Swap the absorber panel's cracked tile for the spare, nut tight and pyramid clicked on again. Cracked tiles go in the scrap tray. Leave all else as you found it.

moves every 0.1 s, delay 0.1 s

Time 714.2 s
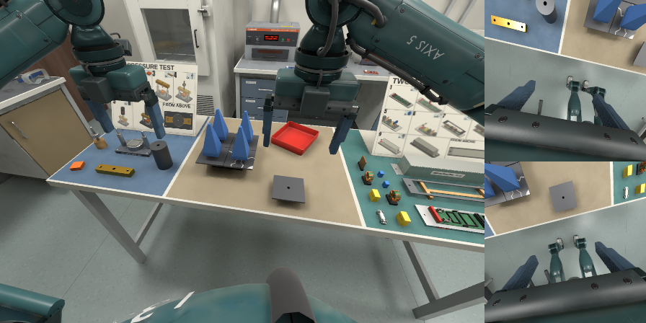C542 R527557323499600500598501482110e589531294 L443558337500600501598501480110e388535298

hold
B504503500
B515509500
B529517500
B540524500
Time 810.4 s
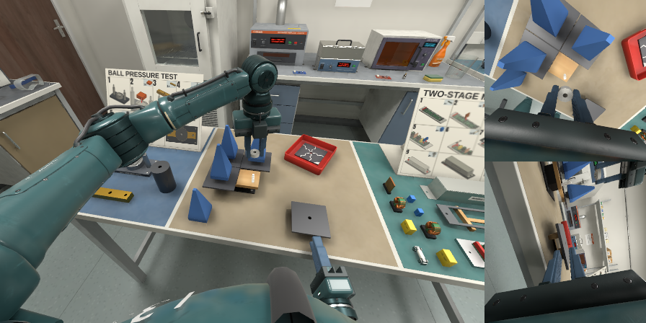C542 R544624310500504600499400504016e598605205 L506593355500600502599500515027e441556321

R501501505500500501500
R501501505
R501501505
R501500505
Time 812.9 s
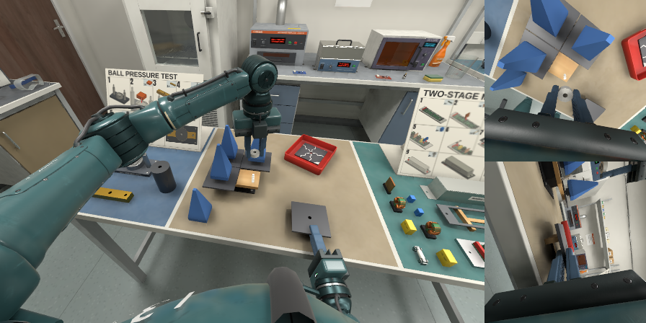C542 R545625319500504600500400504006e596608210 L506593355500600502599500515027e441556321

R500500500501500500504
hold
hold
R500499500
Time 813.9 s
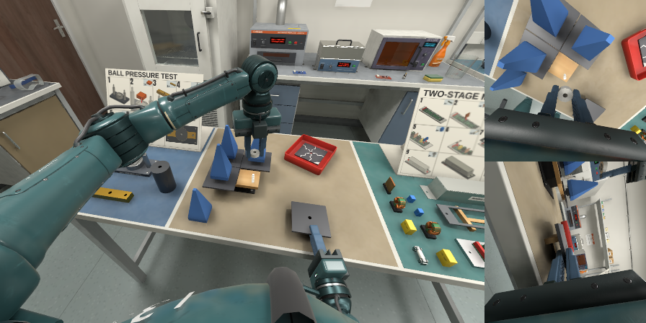C542 R545625319500504600500400504006e596608210 L506593355500600502599500515027e441556321

R500485500
R499480500
R498477501
R496476503
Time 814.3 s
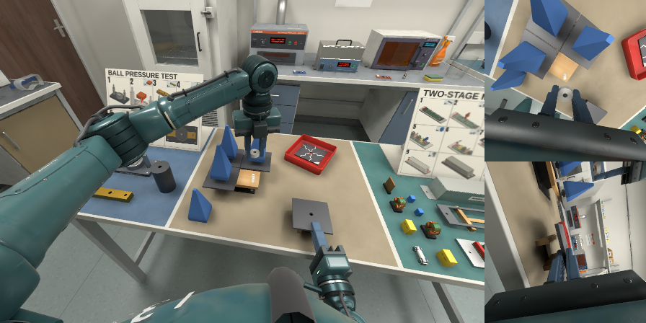C542 R544619319500504600500400504006e597607210 L506593355500600502599500515027e441556321

R493477506
R489478508500500500500
R487482509499500500500
R485485511e490508518
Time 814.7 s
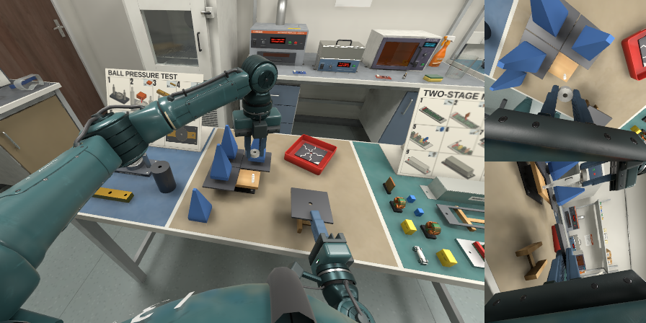C542 R542610321500505600500400505006e596609213 L506593355499600502599500515027e441556321

R483491513500500501500
R481494515
R480497515
R480498515
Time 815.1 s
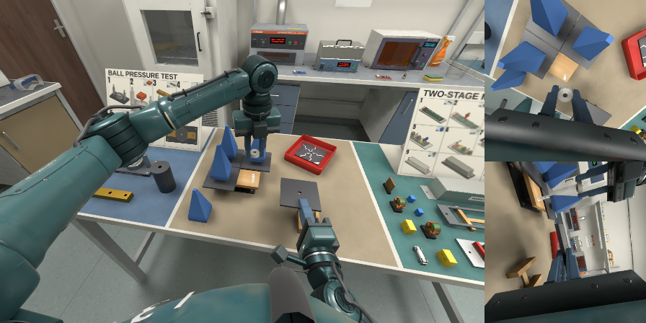C542 R534605327500507600501400507006e590613220 L506593355499600502599500515027e441556321

R479499516
R480499516
R480498515
R479499515
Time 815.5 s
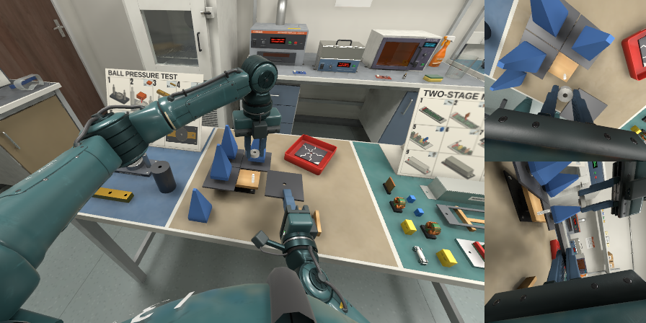C542 R525605334500506600501400506006e580617228 L506593355499600502599500515027e441556321

R479499515
R479499515
R480500515
R480501516e483500519
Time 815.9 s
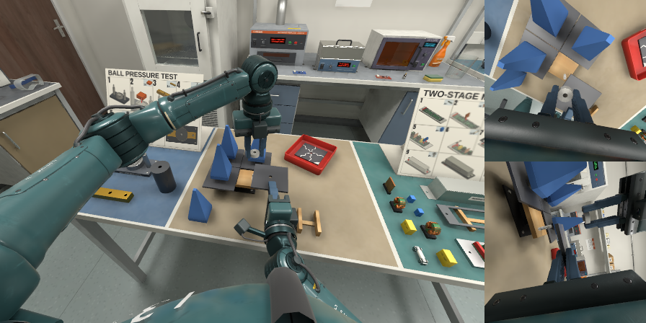C542 R519600340501506600501400506006e573614234 L509589354499600502599500515027e444551321

R482503514
R485502511
R488502507
R492502505
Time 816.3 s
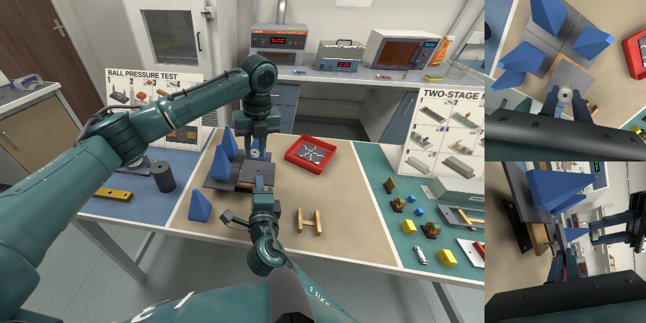C542 R510602347500506600501400506006e566615242 L508590354499600502599500515027e443552321

R496501503
hold
R500499499500500500500
hold
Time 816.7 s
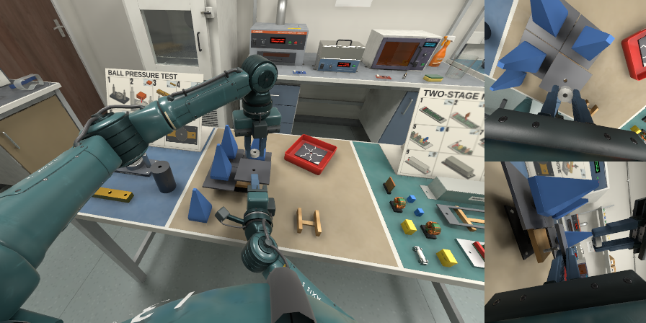C542 R506607348500506600501400506006e562619243 L506593355500600502599500515027e441556321

hold
hold
R500500500
R499502500
R499504500
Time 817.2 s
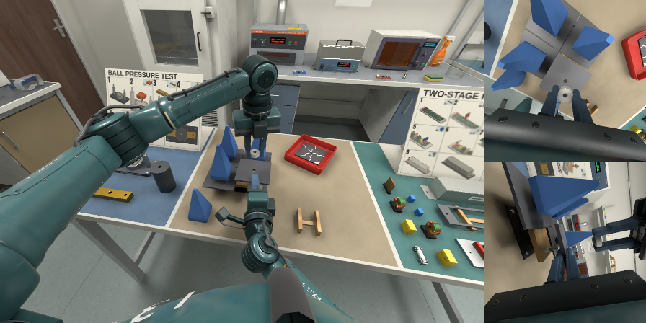C542 R506607348500507600501400507006e562619243 L506593355500600502599500515027e441556321

R500504500
R501503500
R501503500
R500502500
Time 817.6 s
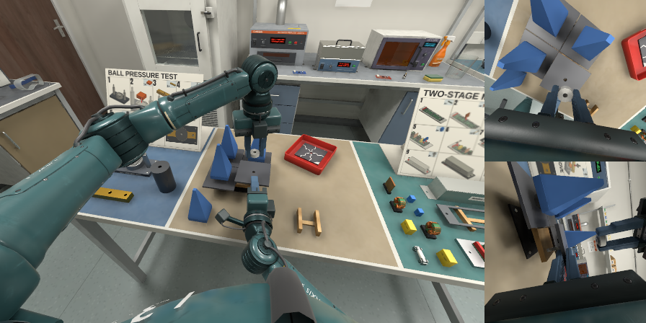C542 R506609348500507600501400507006e562619243 L506593355500600502599500515027e441556321

R500502500
R500502500
R500502500
hold
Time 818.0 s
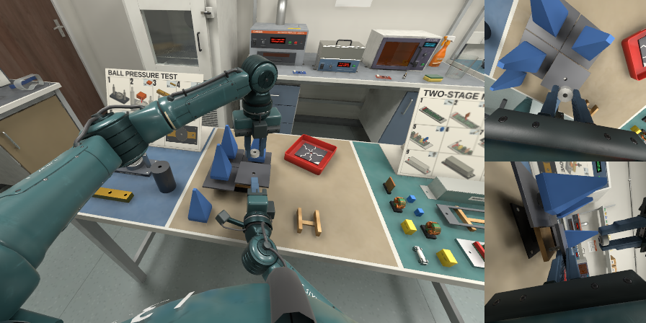C542 R506610349500507600501400507006e562619243 L506593355500600502599500515027e441556321

R499501499
R500502499
R500502500
R500502500
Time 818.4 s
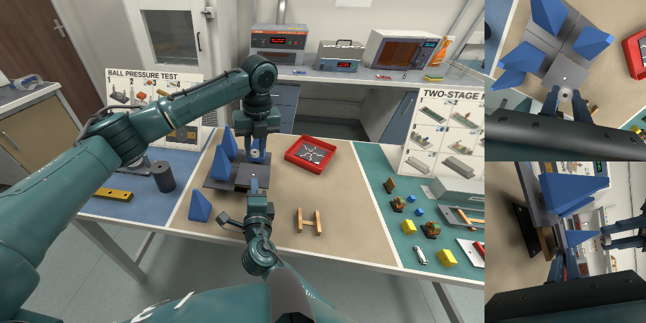C542 R506611348500507600501400507006e562619242 L506593355500600502599500515027e441556321

R500502500
hold
R500500500
hold
